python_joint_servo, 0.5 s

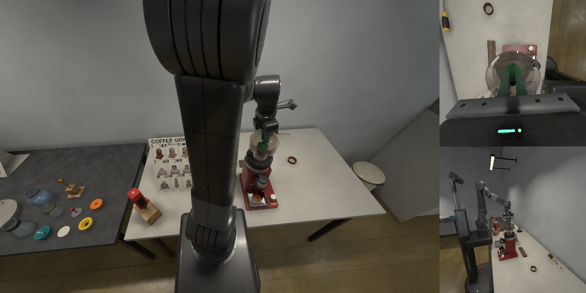R joints 23 13 104 -11 58 68, 365 -234 367, 2 -18 -98, -100 -9 0, 11. Torso joints 535. Base. Camera -89 -8 817, 69 -6 -72, -8 -100 0
arm.servo_j([0.394, 0.229, 1.817, -0.187, 1.018, 1.178])
arm.gripper.move(0.011)
torso.move(0.535)
base.move(0.000, 0.000, 0.000)

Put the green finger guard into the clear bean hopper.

arm.servo_j([0.389, 0.235, 1.829, -0.189, 0.999, 1.188])
arm.gripper.move(0.009)
